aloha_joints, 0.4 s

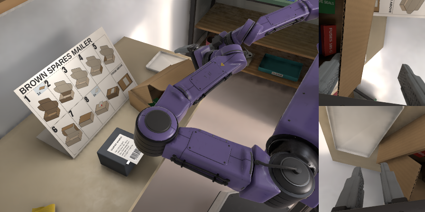R joints 129 71 53 136 -106 -62 57, 509 -199 148, 71 18 -68, -49 82 -30, 30. L joints 102 24 91 122 -102 -106 34, 497 -31 219, 84 -15 -53, 52 -8 85, 90. Torso joints 657. Base. Camera 112 608 794, 42 -54 -73, -80 -60 -2
[1.779, 0.413, 1.582, 2.125, -1.788, -1.854, 0.594, 0.96, 2.257, 1.231, 0.923, 2.376, -1.852, -1.091, 0.997, 0.32, 0.657, 0.000, 0.000, 0.000]

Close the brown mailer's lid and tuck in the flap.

[1.784, 0.413, 1.611, 2.095, -1.771, -1.848, 0.554, 0.96, 2.207, 0.869, 0.917, 2.458, -1.939, -1.527, 1.581, 0.31, 0.656, 0.000, 0.000, 0.000]
